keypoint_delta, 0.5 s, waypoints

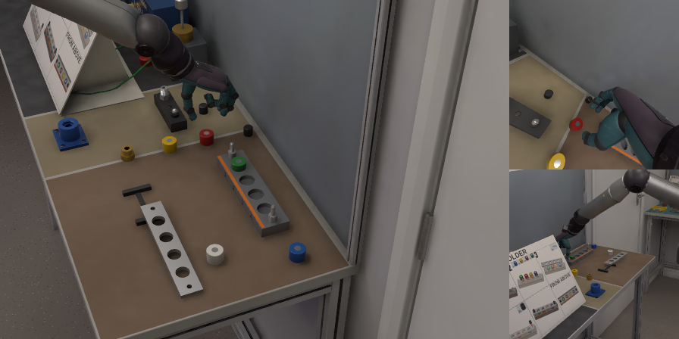R -84 938 1317, 0 100 0, 92 0 39, 47, tips 15 16 124, 24 78 125, 6 78 125, -10 40 66, -22 40 58. Base. Camera 1021, 1 64 77, 100 -1 0

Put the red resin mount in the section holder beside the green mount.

R498558505501499500501499500t500499501i500500500m500500500r500500500l501500501 B500500500
